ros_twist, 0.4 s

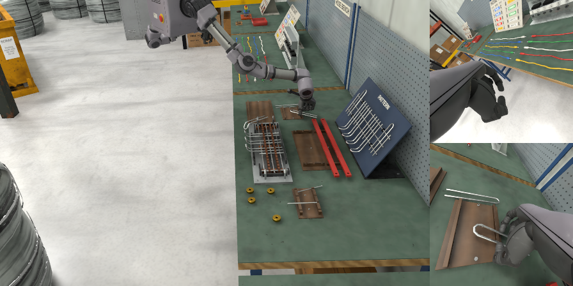R 457 -509 10, -14 8 -99, 87 49 -8, 12, tips 16 26 108, 22 62 109, 5 43 73, -11 40 65, -27 38 58. L 420 439 192, 0 0 -100, -86 -50 0, 2, tips 15 -34 108, 22 -59 109, 5 -43 74, -11 -40 66, -27 -38 60. Base. Camera -784 -1846 955, 39 76 -52, 86 -50 -7

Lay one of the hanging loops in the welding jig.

right_twist: {linear: {x: 0.000, y: 0.000, z: 0.000}, angular: {x: 0.00, y: 0.00, z: 0.00}}
right_gripper: {position: 0.000}
right_thumb: {thumb_x: 0.000, thumb_y: 0.004, thumb_z: -0.001}
right_index: {index_x: 0.000, index_y: -0.004, index_z: 0.000}
right_middle: {middle_x: 0.000, middle_y: 0.000, middle_z: -0.006}
right_ring: {ring_x: 0.000, ring_y: 0.000, ring_z: -0.006}
right_little: {little_x: 0.000, little_y: 0.000, little_z: -0.003}
left_twist: {linear: {x: 0.000, y: 0.000, z: 0.000}, angular: {x: 0.00, y: 0.00, z: 0.00}}
left_gripper: {position: 0.002}
left_thumb: {thumb_x: 0.000, thumb_y: 0.000, thumb_z: 0.000}
left_index: {index_x: 0.000, index_y: 0.000, index_z: 0.000}
left_middle: {middle_x: 0.000, middle_y: 0.000, middle_z: 0.000}
left_ring: {ring_x: 0.000, ring_y: 0.000, ring_z: 0.000}
left_little: {little_x: 0.000, little_y: 0.000, little_z: 0.000}
cmd_vel: {linear: {x: 0.000, y: 0.000}, angular: {z: 0.000}}
